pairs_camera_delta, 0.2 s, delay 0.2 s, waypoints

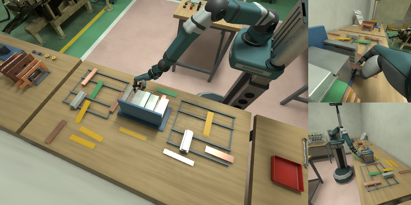R -106 -69 947, -27 87 41, -92 -35 15, 7, tips 18 30 124, 16 59 126, 6 45 62. Base. Camera 842, -1 -50 -87

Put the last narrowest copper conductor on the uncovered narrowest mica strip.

position x=+0 y=+0 z=+1 rotation rx=-0.1 ry=+0.0 rz=-0.1 grip=-7 thumb thumb_x=+2 thumb_y=+10 thumb_z=-3 index index_x=+2 index_y=-11 index_z=-4 | base forward=+0 left=+0 turn_left=+0.0
